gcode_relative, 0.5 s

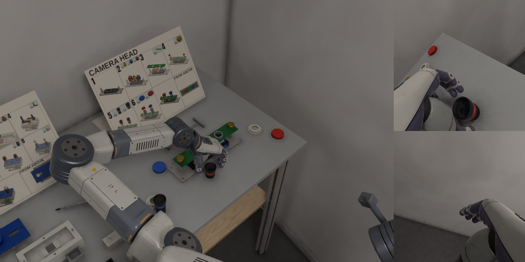R 519 42 274, 0 0 -100, 100 0 0, 96, tips 15 -12 123, 21 106 124, 4 106 125, -13 107 122, -28 104 102. L 284 595 51, 0 0 -100, -99 -13 0, 58, tips 15 -10 124, 24 -83 125, 7 -83 125, -10 -40 66, -21 -39 59. Base. Camera -17 -206 1097, 21 67 -72, 95 -30 0

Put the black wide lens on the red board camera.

T2 G91 G1 X0.3 Y0.1 Z-0.7 A0.0 B0.0 C0.0 S47.1
T2 M100 (thumb) -0.1 -4.9 0.0
T2 M100 (index) 0.0 6.0 0.0
T2 M100 (middle) -0.2 6.0 0.1
